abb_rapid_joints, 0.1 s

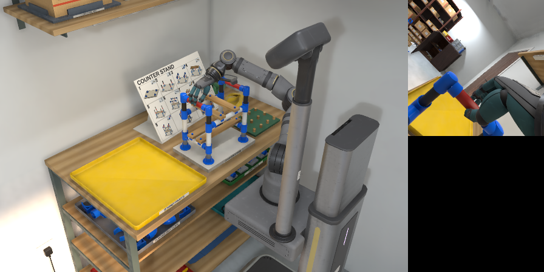R joints 71 68 107 85 -12 77 -64, 454 36 274, 6 45 -89, 5 89 45, 15, tips 13 23 104, 18 49 106, 3 51 106. Torso joints 461. Base. Camera -541 1062 1097, 56 -60 -57, -73 -68 0
MoveAbsJ [71.5,68.2,107.1,85.2,-12.1,76.8,-64.4], vmax, fine, tool0;
g_MoveTo 14.6;
Set_thumb [12.6,22.8,103.8];
Set_index [18.0,49.4,105.7];
Set_middle [3.1,50.6,105.5];
Set_torso [460.9];
Set_base [0.0,0.0,0.0];

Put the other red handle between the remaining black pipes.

MoveAbsJ [71.5,68.3,107.0,85.3,-12.1,76.8,-64.4], vmax, fine, tool0;
g_MoveTo 0.0;
Set_thumb [13.6,35.9,100.8];
Set_index [17.0,40.4,102.7];
Set_middle [3.1,47.6,104.5];
Set_base [0.0,-0.1,0.0];
